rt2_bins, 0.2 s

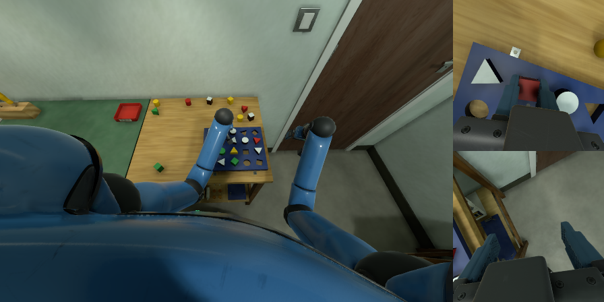R 586 -215 880, 43 0 -90, 0 -100 0, 94. L 578 172 826, 37 18 -91, 45 -90 0, 29. Base. Camera 94 17 1486, 48 13 -87, 25 -97 0

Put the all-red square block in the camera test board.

0 128 128 128 128 128 128 0 128 128 128 128 128 128 139 128 128 128
